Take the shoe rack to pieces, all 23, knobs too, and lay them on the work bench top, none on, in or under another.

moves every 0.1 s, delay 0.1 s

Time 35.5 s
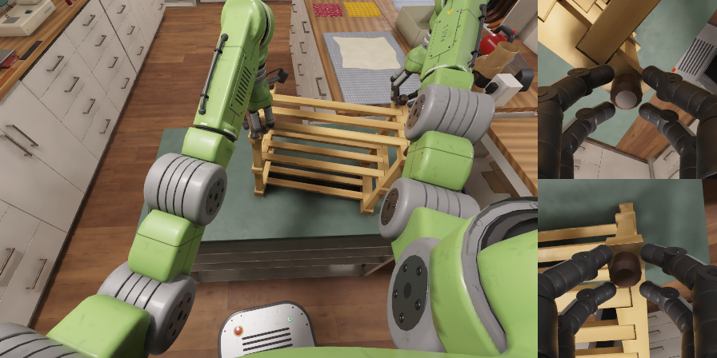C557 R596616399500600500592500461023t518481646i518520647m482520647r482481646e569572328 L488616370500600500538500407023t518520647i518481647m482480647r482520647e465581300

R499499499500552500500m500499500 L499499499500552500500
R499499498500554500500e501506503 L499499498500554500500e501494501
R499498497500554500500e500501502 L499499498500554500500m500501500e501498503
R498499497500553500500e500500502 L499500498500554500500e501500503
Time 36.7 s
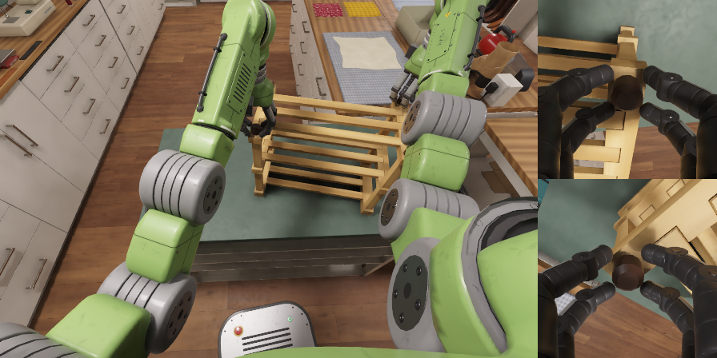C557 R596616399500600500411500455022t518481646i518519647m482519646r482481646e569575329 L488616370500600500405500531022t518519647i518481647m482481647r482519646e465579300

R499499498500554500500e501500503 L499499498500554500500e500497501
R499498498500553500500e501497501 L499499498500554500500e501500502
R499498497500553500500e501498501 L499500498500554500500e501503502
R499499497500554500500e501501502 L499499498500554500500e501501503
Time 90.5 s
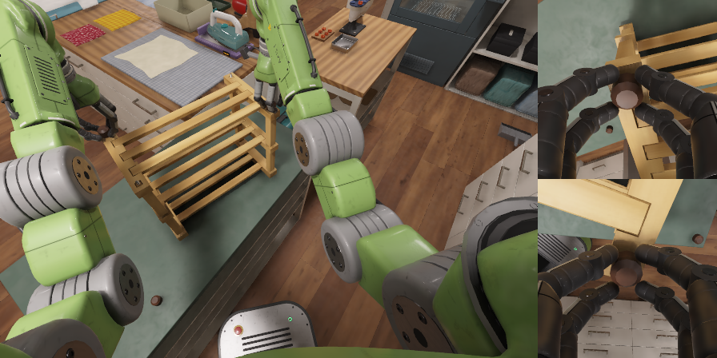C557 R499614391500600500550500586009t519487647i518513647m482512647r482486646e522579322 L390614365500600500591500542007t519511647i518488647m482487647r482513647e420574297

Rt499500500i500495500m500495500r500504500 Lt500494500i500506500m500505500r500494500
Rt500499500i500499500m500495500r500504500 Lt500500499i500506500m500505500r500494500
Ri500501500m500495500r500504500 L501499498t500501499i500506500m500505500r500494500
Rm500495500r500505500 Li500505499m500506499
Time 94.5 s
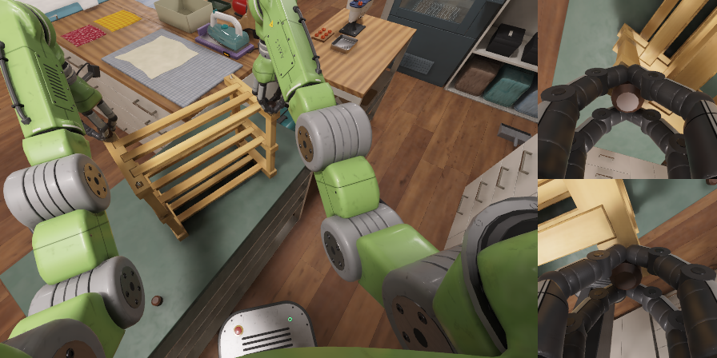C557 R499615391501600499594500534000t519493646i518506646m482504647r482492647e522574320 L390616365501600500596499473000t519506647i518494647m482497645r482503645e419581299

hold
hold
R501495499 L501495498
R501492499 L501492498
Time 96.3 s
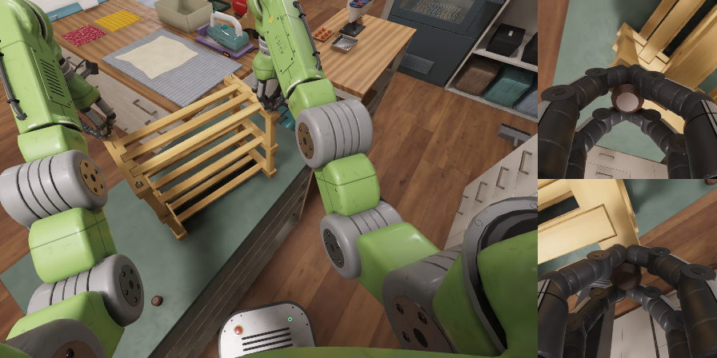C557 R499613391501600499594500534000t519493646i518506646m482504647r482492647e522572320 L390614365501600500596499473000t519506647i518494647m482497645r482503645e419578299

R500485495501507500500 L499486497501504501500
R498487490501514500500 L498485495501508501500
R496490486502518500500 L494488490502512500500
R495494483502519500500 L490493486502514500500
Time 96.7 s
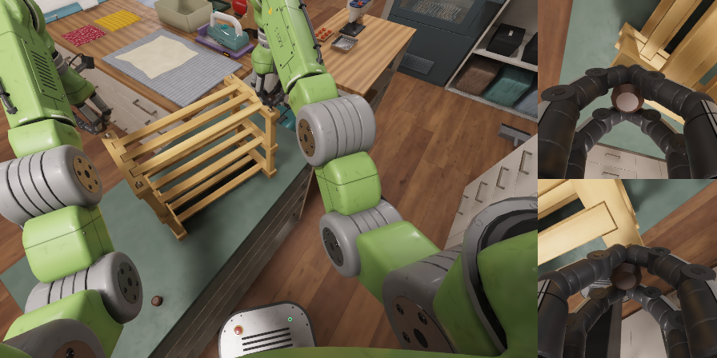C557 R498608389500600501598500521000t519493646i518506646m482504647r482492647e522570317 L389609364500600501594500466000t519506647i518494647m482497645r482503645e418574297

R494499481502519500500 L486498483502515501500
R494503480501519500500t499505498i500491496m500487494r500513495 L486502482501515501500
R495507480501519500500t499506497i500490495m500486493r500514494 L485507480501515500500t499492497i500511495m500507497r500493497
R496509482501519500500t499507497i500489495r500515493 L485509480501515500500t499491496i500512494m500508496r500492496
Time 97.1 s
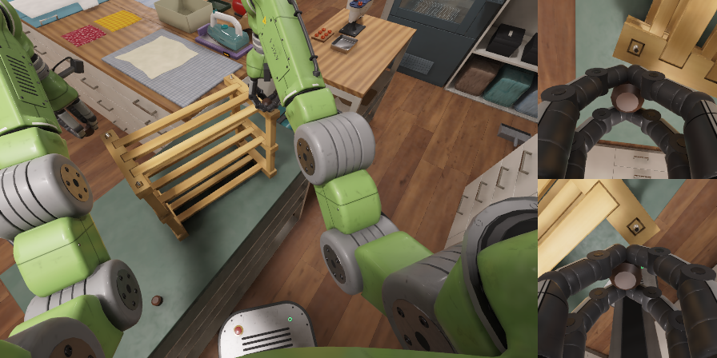C557 R495608381501600505599500489000t519493646i518506646m482504647r482492647e521575311 L382609357500600504582502443000t519506647i518494647m482497645r482503645e417576292

R496512482501519500500m500485492 L484512479500515501500t499490495i500514493m500509495r500490495
R497515483501519501500i500489495r500515493 L484514478500515501500t499492496i500512494m500508496r500492496
R498517484501519501500 L484516477500515501500t499493497i500511495m500506497r500494498
R498519485501519501500t500505498i500491496m500487494r500513494 L484518477500515501500t499492497i500512495m500508497r500492497
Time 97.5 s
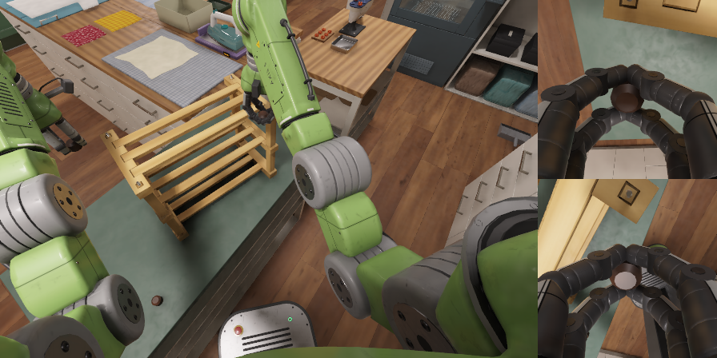C557 R493615374502600507592501462000t519493645i518506645m482504647r482493647e521584305 L374615348500600505568504426000t519506646i518494647m482496645r482502645e415581285

R498521486501519501500t500506497i500489495m500486493r500514493 L485521477500515500500t499491496i500513494m500509496r500491496
R499523487501519501500t499507497m500485492r500515493e502518488 L486523478500515500500t499490495i500514493m500510495r500490495
R500524488501519501500t499507497e503518489 L485524478500515501500e498508494
R501525490501519501500 L485525477500514501500t499492496i500513494m500509496r500492496
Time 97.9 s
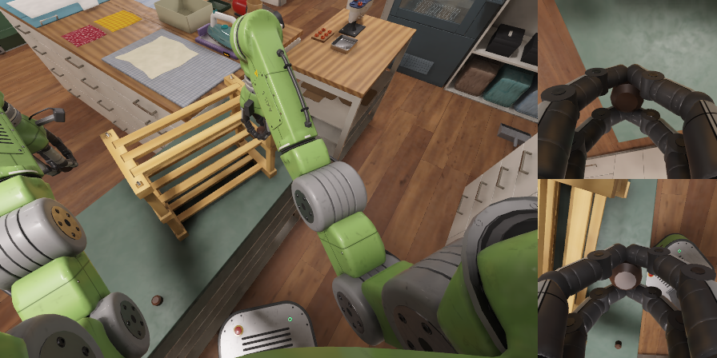C557 R492623370502600508580503440000t519493645i518506645m482504647r482493647e522592300 L368624340501600505552504415000t519505646i518494647m482496645r482502645e413586279

R501527491501519502500t499506498i500490496m500486494r500514494 L486526476500514501500t499491496i500514494r500491496
R501529492501518502500t499507497i500489495m500485492r500515493e503521491 L487527477499515501500t499492497i500512495m500508497r500493497
R502530493501519502500 L487529477499515501500t499493497i500510495m500507497r500494497
R502529494501519502500t500505497i500491495m500487493r500513494e504516492 L486530477499515501500t499492496i500512494m500508496r500493496
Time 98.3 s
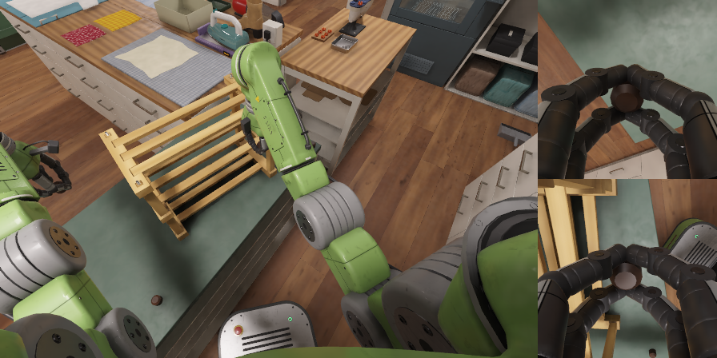C557 R492634366502600509561506421000t519493646i518506646m482504647r482493647e523602296 L361635331501600504532504405000t519506647i518494647m482496646r482502645e413592273

R502531495500519502500t500504498i500493497m500489495r500511495 L487531478500515501500i500511495m500507496r500494497
R502531496500519502500e501511498 L487531478500515501500i500512495r500493497e497521491
R503532496500519502500 L487532478499515500500t499493497i500511495m500507497r500494497
R503531497501519502500 L487532478499515501500t499492497i500512495m500508497r500492497
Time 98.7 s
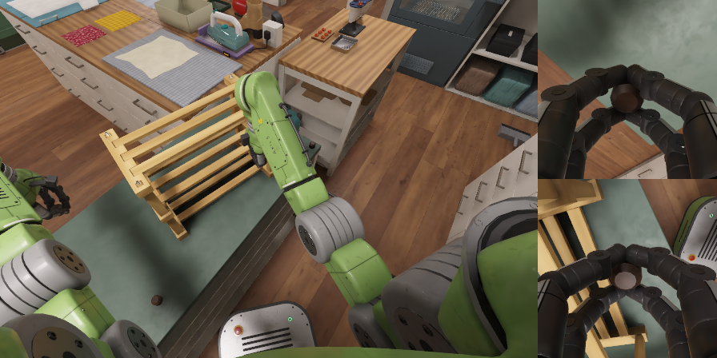C557 R493649365502600508533507406000t519493645i518506646m482504647r482492647e525608293 L354650321501600503507503400000t519505647i518494647m482496645r482502645e412599269

R503532498501519502500 L487531478499515501500t499491496i500514494m500510496r500491496
R503532499500519502500 L488532478499515501500i500512494m500508496r500493496
R503532499499519502500 L487531479500515501500t499492497i500512495r500493497
R502531500499519502500 L488532479500515501500
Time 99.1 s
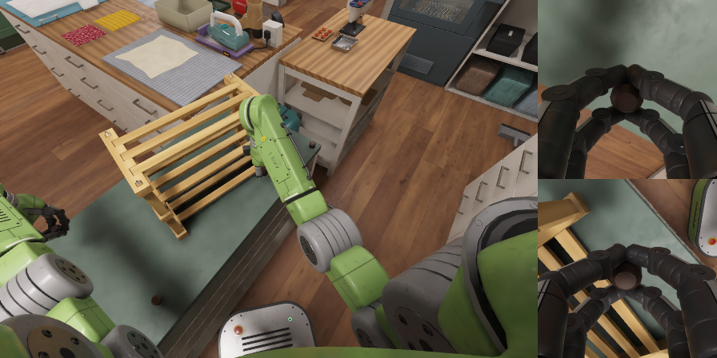C557 R493662364502600508508507401000t519493645i518506646m482504647r482492647e526617292 L349663313501600502487502401000t519505647i518494647m482496646r482502645e410605265

R502530500500519502500 L488531479499515501500t499491496i500513494m500509496r500492496
R502529501500519502500t499505498i500491496m500487494r500513495 L488530480499515501500i500514493m500510495r500491495
R502528501499519502500 L489529482500515501500t499490495r500490495
R502528501498519502500t499506497i500490495m500486493r500514494 L489528482500514501500i500515493m500511495r500489495
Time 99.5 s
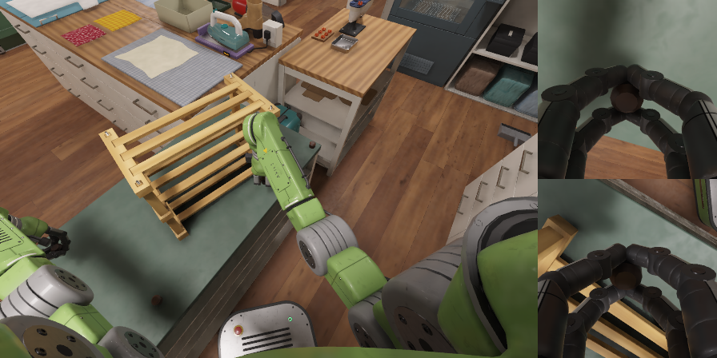C557 R494675365502600506480506402000t519493646i518506646m482504647r482492647e526624292 L343676305501600501466501406000t519505647i518494647m482496645r482502645e408610263

R502526501498519502500t499507497i500489495m500485492r500515493 L490526484499514501500
R502524501498519502500e500504502 L492524487499515501500e494503498
R501521501498519501500 L495523490500513501500m500510495r500490495
R501520500498518501500 L497521494500511502500i500512494
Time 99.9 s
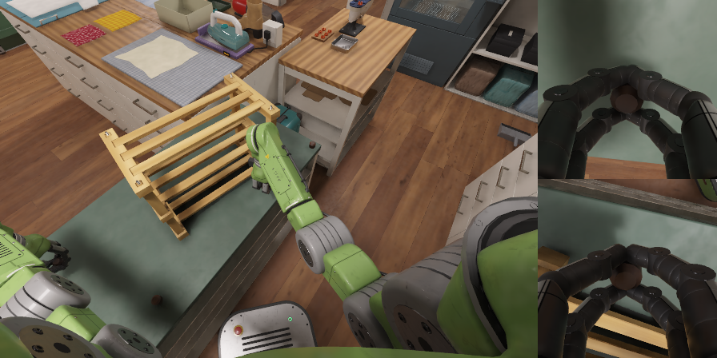C557 R494686365501600502453502412000t519493645i518506645m482504647r482493647e526626294 L339688299501600500446500416000t519503646i518496646m482496646r482502646e405612262

R501523499499513501500 L499520497
R501524499500507501500 L500517499500502501500
R501519499 L501512499
R501512500 L502507499
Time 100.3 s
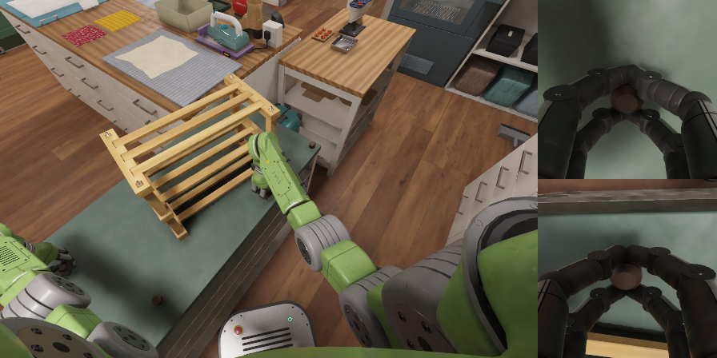C557 R494696366500600500439500420000t519493645i518506645m482504647r482493647e526629295 L338697298500600499440500420000t519503646i518496646m482496645r482502645e404615262

R501505499 L501502500
hold
Rt500504498i500493497m500489495r500511495
hold
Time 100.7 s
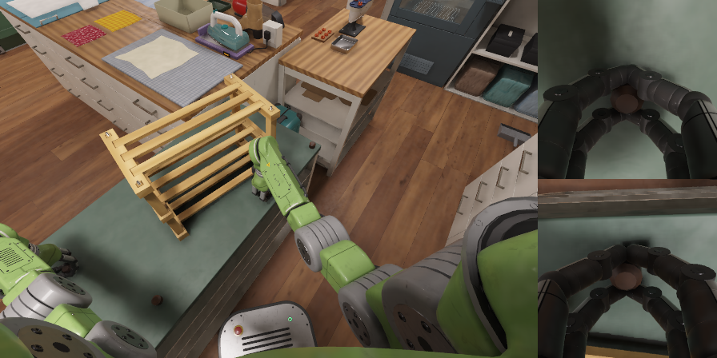C557 R494698366500600500440500420000t519493645i518506646m482504647r482493647e526629295 L338699298500600499440499420000t519503646i518496646m482496645r482502645e404616262

Re499509502
hold
hold
hold
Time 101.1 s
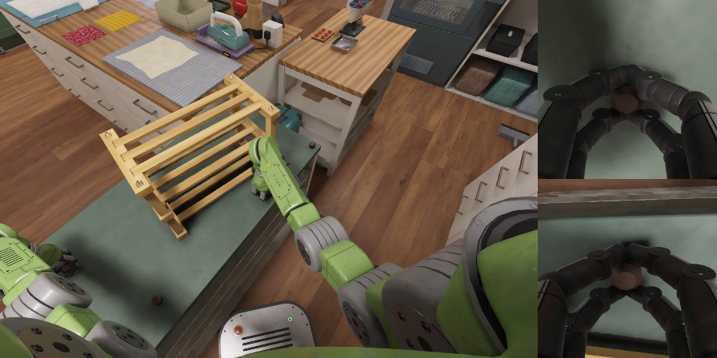C557 R494698366500600500440500420000t519493645i518506646m482504647r482493647e526630295 L338699298500600499440499420000t519503646i518496646m482496645r482502646e404616262

hold
R501500499t499503499i500495498m500491496r500509496 Lt499494497i500510495m500508496r500492496
Rt499496500i500503499m500501498r500500498 L501499500t499504499i500499498m500498499r500502499
Rt499489501i500511501m500512499r500491499 Lt499514501i500487501m500487501r500514501
Rt499487501i500514501m500516500r500487500 Lt499516501i500483501m500483502r500518502
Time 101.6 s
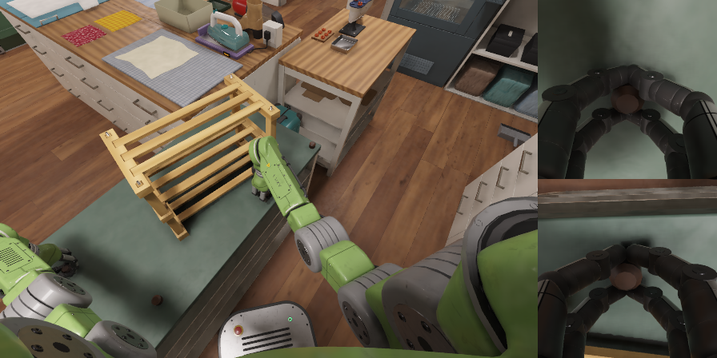C557 R494699366500600500440500420010t518486646i518512646m482510646r482488646e526630295 L338699298500600499440499420006t519512646i518490646m482490645r482509646e404616262

Rt500490501i500513502r500487501 Lt499515501i500483502m500483502r500518502
Rt500496500i500506500r500493500 Lt500506500i500491500m500492500r500509500
Ri500502500r500498500 Li500498500m500498500r500503500
Lt500499500
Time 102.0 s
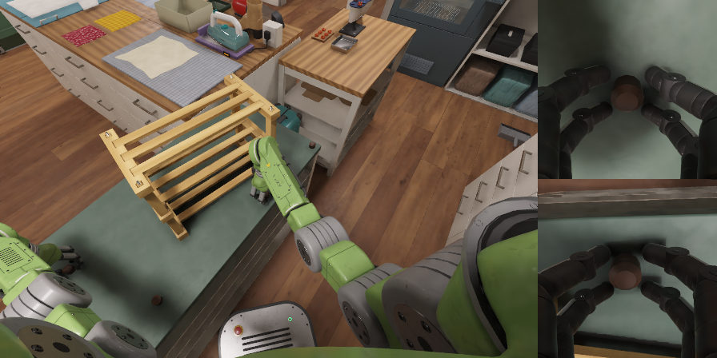C557 R494699366500600500440500420025t518479646i518520646m482521647r482479647e526630295 L338699298500600499440499420026t518521647i518479647m482479647r482521647e404616262

Lt500499500r500499500
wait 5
R501498499 L501487499t500506500i500494500m500494500r500505500
R501497499 L502473500501501500500t500511500i500489500m500489500r500511500
R501496499 L506462503501507500500t500510500
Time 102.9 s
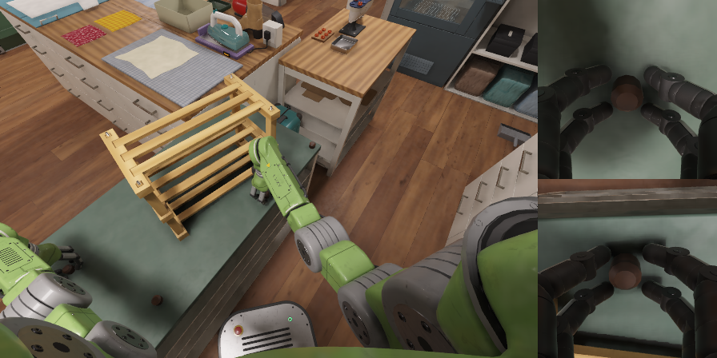C557 R494698366500600500440500420025t518479646i518520646m482521647r482479647e526630295 L338695298500600500440500420031t518524647i518477647m482477647r482523647e405614261

R502495499 L510458508502512500500r500507500
R502494500 L515454514502515501500i500497500m500497500
R501493500e499504502 L518452518502516501500e512478502
R501491499e499504502 L521451521502515500500e510478504
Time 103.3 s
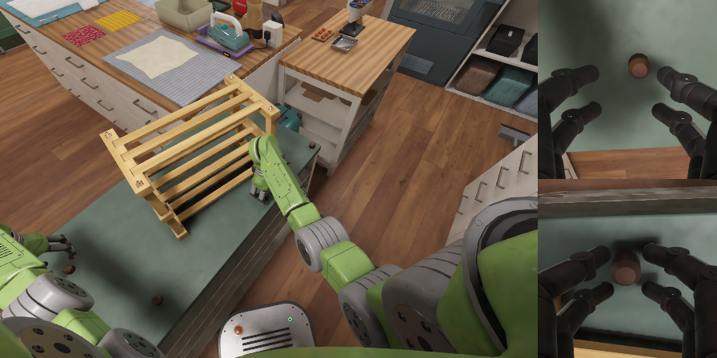C557 R494696366500600500440500420025t518479646i518520646m482521647r482479647e526630295 L343677303498600503427501432047t518532647i518469647m482468647r482532647e411608261

R501489499e499500501 L521451523502515500500e508485506
R500487499e499496502 L521452524502515500500e506490508
R500487499e499497502 L522454524501514500500e504493510
R502487498 L523454525501514500500e502494512
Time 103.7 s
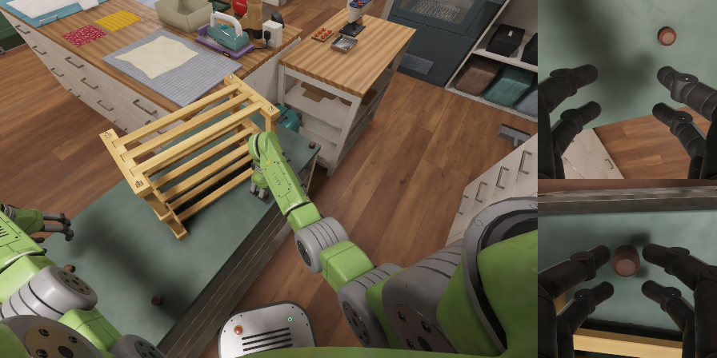C557 R494692366500600500440500420025t518479646i518520646m482521647r482479647e526630295 L351657312498600506414501449048t518532647i518468647m482468647r482532647e414603263

R503488497501500501500 L524454527502514500500e502492513
R504488496 L525455528502515501500e500489515
R504489494501500501500 L526457528501515501500
R504489493501500502500 L526458529501515501500e502481518
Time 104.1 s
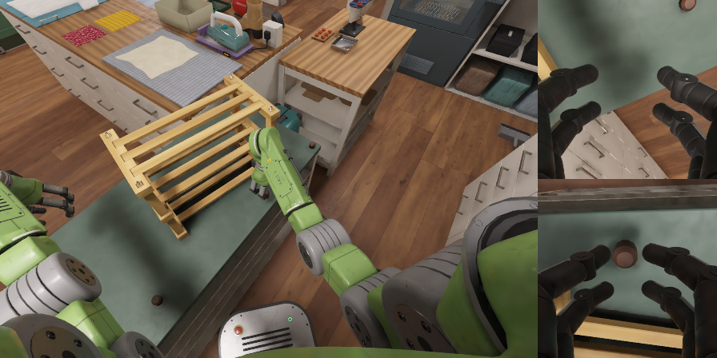C557 R494687365499600502439501420025t518479646i518520646m482521647r482479647e527630292 L361639324498600509405501468048t518532647i518468647m482468647r482532647e416599269

R504489494501500502500 L527460529501515501500
R505488494501500502500 L529462531501516501500
R505488494501500502500 L531465532501516501500
R505488494502500502500e502501498 L533467533501516501500e506479521
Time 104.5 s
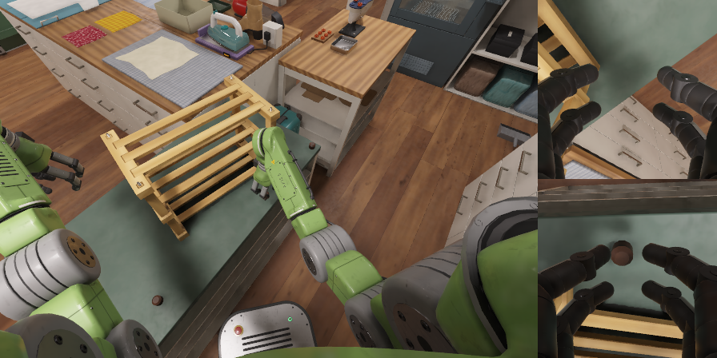C557 R496683362496600504440501420025t518479646i518520646m482521647r482479647e529631289 L372623337498599510400499491048t518532647i518468647m482468647r482532647e418589276

R504488494502500503500e504505495 L535469533501517501500
R504489494501500503500e504503494 L536473534500517502500e504489513
R504489494501500503500 L538476534500517502500
R504489494501500502500 L540481535499517501500
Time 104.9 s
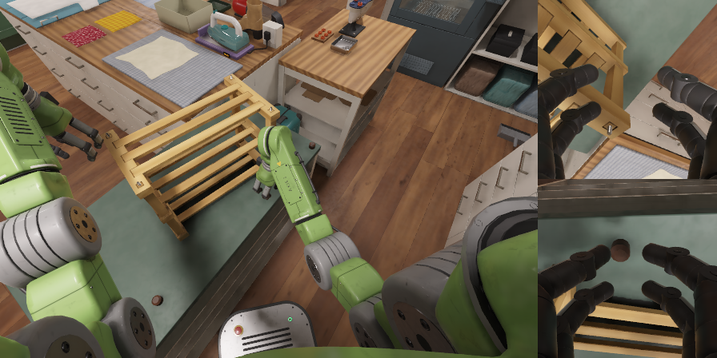C557 R497678360492600506439500420025t518479646i518520646m482521647r482479647e531632286 L387611352498599511401497515048t518532647i518468647m482468647r482532647e422582285

R504489495501500502500 L541485535499517501500
R503491496501500502500 L543490535500517502500
R503491496501500502500 L544493535500517502500
R503493496 L545498534499517501500
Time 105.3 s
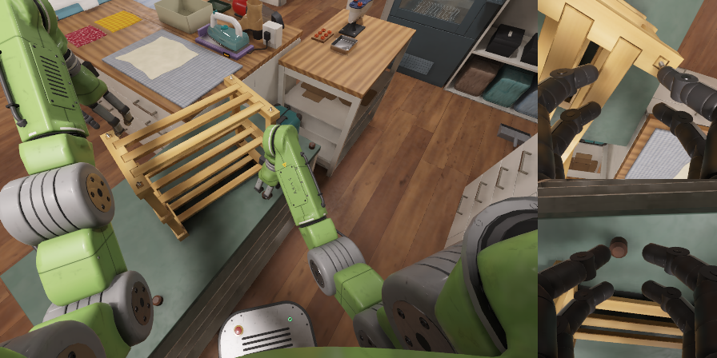C557 R498673358489599508439500420025t518479646i518520646m482521647r482479647e533632283 L407605369499600509410495542048t518532647i518468647m482468647r482532647e428575296

R502494497500500501500 L545502533498516501500
R501495497500500501500 L545507532498516500500
R502496497 L544511531498517500500
R502497498 L541515527497518500500
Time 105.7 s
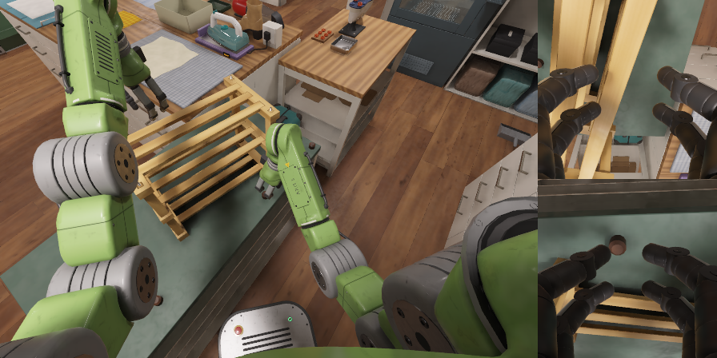C557 R498672357488599508439499420025t518479646i518520646m482521647r482479647e533632282 L423607382500600505421497561048t518532647i518468647m482468647r482532647e436572309

R501497498 L535518522497517500500
R500497498501500501500 L521518512498512500500
R500498498 L508515504500506500500
L500508499
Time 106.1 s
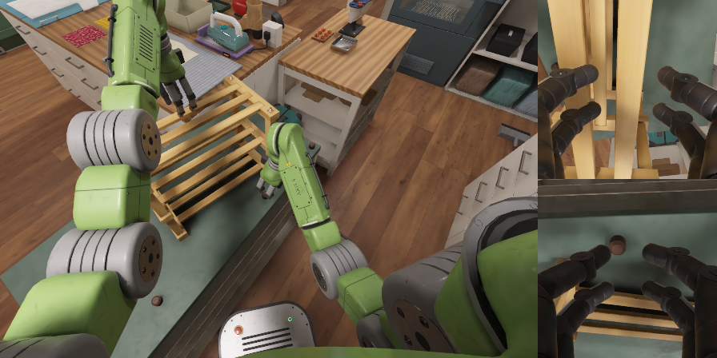C557 R499671356487599509439499420025t518479646i518520646m482521647r482479647e533632281 L435614389500600499435500576048t518532647i518468647m482468647r482532647e440572315

hold
R500499499 L499500498
hold
hold
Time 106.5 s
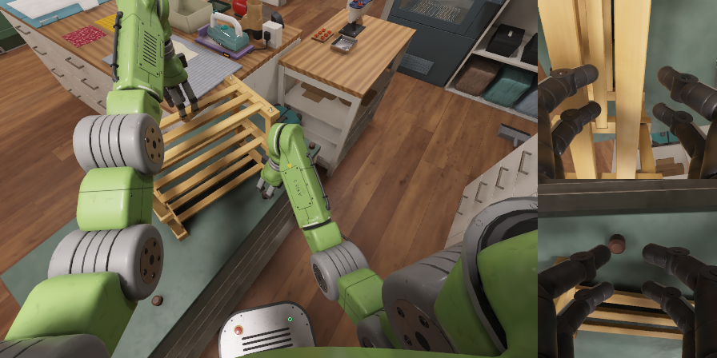C557 R499671357487599509439499420025t518479646i518520646m482521647r482479647e533632282 L435616390500600500436500577048t518532647i518468647m482468647r482532647e441573315

hold
hold
L499500497
R499499499
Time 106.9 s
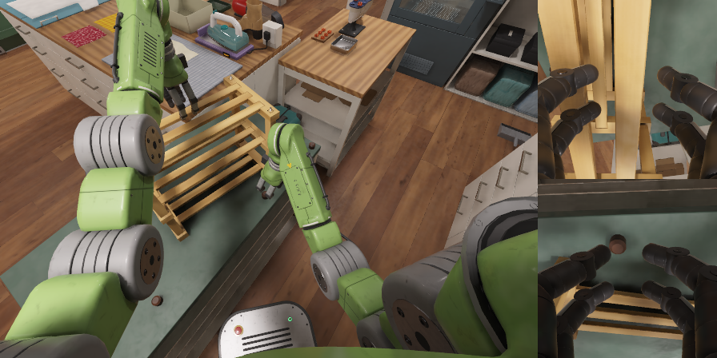C557 R499671357487599509439499420025t518479646i518520646m482521647r482479647e533632282 L435616390500600500436500577048t518532647i518468647m482468647r482532647e440573314

hold
hold
hold
L499503498t500494500i500506500m500506500r500494500
L498508497t500489500i500511500m500511500r500488500
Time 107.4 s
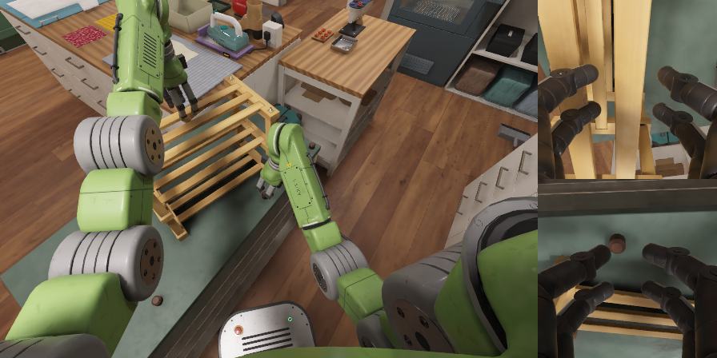C557 R499671357487599509439499420025t518479646i518520646m482521647r482479647e533632282 L435616390500600500436500577047t518532647i518468647m482468647r482532647e440574314

L499511497t500488500i500512500m500512500r500488500
L500510498t500489500i500512500m500512500r500488500
L500506498t500493498i500510497m500511497r500489497
Lt500483492i500524489m500525489r500475488
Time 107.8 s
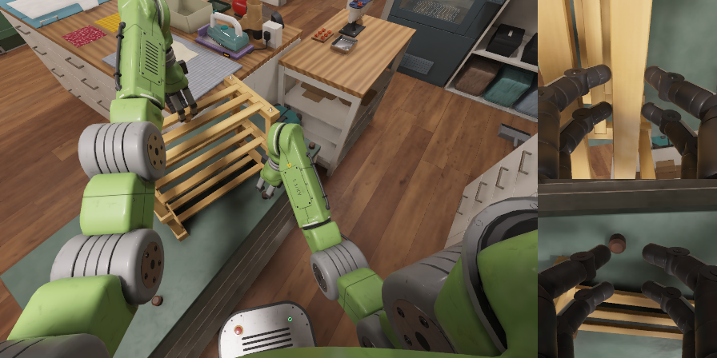C557 R499671357487599509439499420025t518479646i518520646m482521647r482479647e533632282 L435620390500600501436499577024t518520647i518480647m482480647r482520647e440577314

Lt500472485i500538478m500538477r500462477
Lt500471484i500539476m500540476r500460475
Lm500539476r500461476
Li500538477m500539477
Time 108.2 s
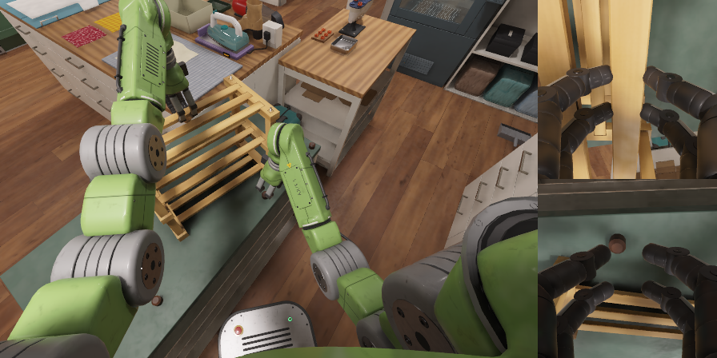C557 R499671357487599509439499420025t518479646i518520646m482521647r482479647e533632282 L435621389500600500436500577021t518518646i518481646m482481646r482518646e440577314

L501499498r500461477
L501494498
L501489498
L500483498
R501499499 L500482498
L500487498
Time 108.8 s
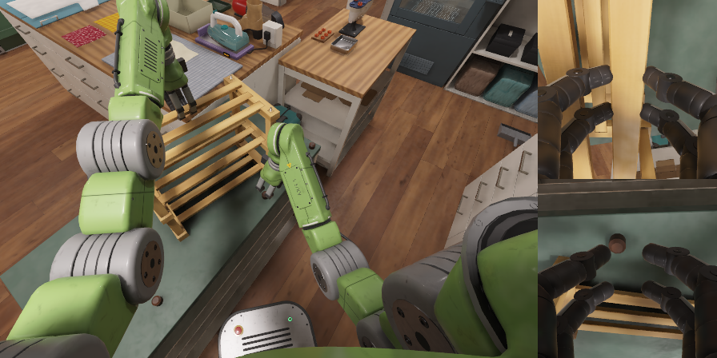C557 R499671357487599509439499420025t518479646i518520646m482521647r482479647e533632282 L435616389500600500436500577021t518518645i518481646m482481646r482518646e440573314

hold
hold
hold
L493488494502504500500
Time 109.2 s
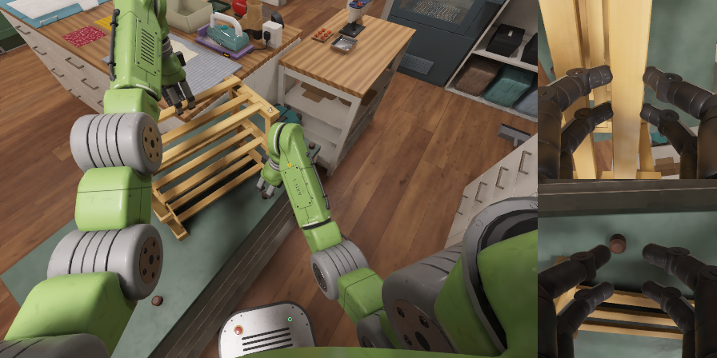C557 R499671357487599509439499420025t518479646i518520646m482521647r482479647e533632282 L435614389500600500436500577021t518518645i518481646m482481646r482518646e440572314

L485477488503508500500
R500499498 L475470481505511500500
L466470476506514499500e482496480
L460475472506515497500e477500478
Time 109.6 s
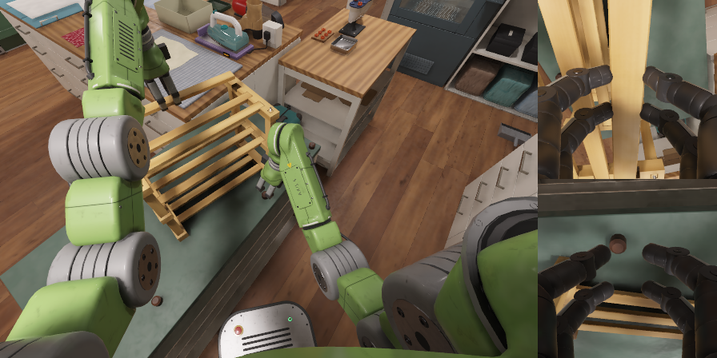C557 R499670357487599509439499420025t518479646i518520646m482521647r482479647e533632282 L425603383501600508448494585021t518518645i518481646m482481646r482518646e435569307

L456483470505515496500e474500477
L454491469505514496500e473503477
Re499497502 L454497469505514495500e473506478
L455503468504513495500
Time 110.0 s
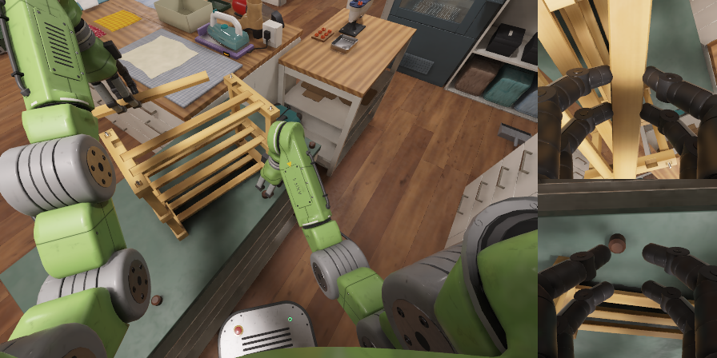C557 R499669357487599509439499420025t518479646i518520646m482521647r482479647e533631282 L406598372510598515467489594021t518518645i518481646m482481646r482518646e425570297

L456506466504513495500
L457512466503512496500e476508479
L459515467503512496500e477509481
L461519467503511496500e478510483
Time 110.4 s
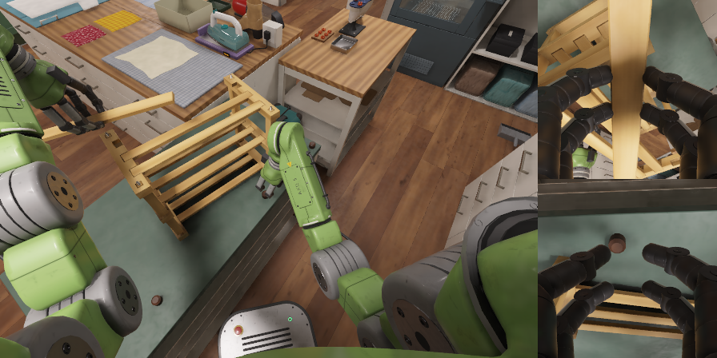C557 R499669357487599509439499420025t518479646i518520646m482521647r482479647e533631282 L386604356521596519486484598021t518518645i518481646m482481646r482518646e415574287

Re499500502 L463522467503511496500e479513483
Re499499502 L466525467503511497500e481514484
Re500498501 L468527467503511498500e483514485
L471530467502510498500
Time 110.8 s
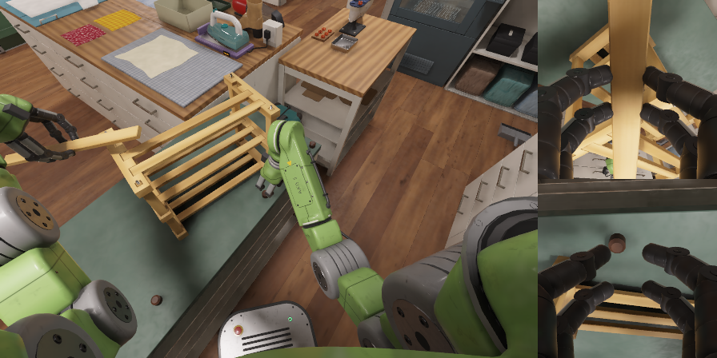C557 R499669357487599509439499420025t518479646i518520646m482521647r482479647e534630282 L373613345527594519499480598021t518518645i518481646m482481646r482518646e407579280

L473534468502510499500
L477537469502510500500
L480538470502510501500
L484541471501510501500
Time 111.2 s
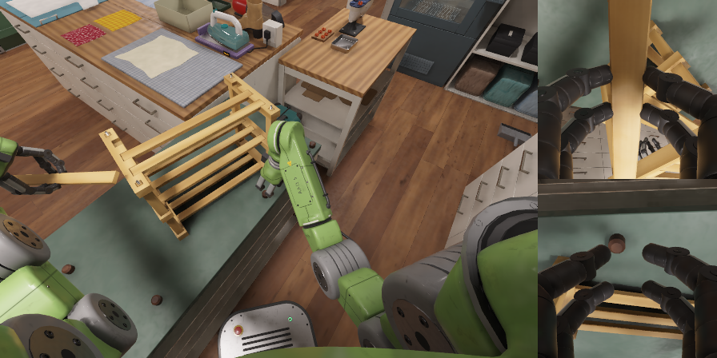C557 R499669357487599509439499420025t518479646i518520646m482521647r482479647e534630282 L362629332531593518513477596021t518518645i518481646m482481646r482518646e402586273

L487543472501510502500
L491544473501510503500
L495546474500509505500
L499547476500509506500
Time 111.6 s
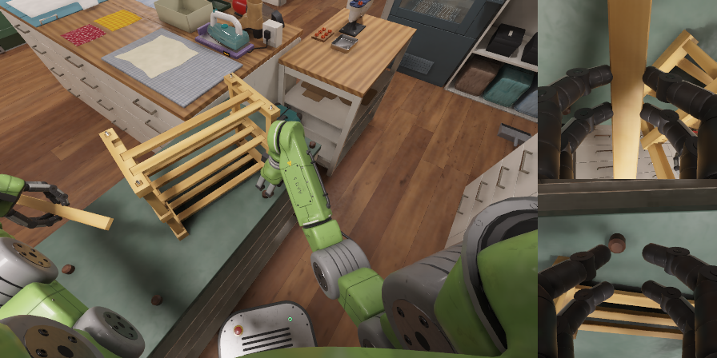C557 R499669357487599509439499420025t518479646i518520646m482521647r482479647e534630282 L357648320530594515528477593021t518518645i518481646m482481646r482518646e403596268

L503548479499509506500
L507548481499509507500
L510549482498510509500
L514549484497510511500
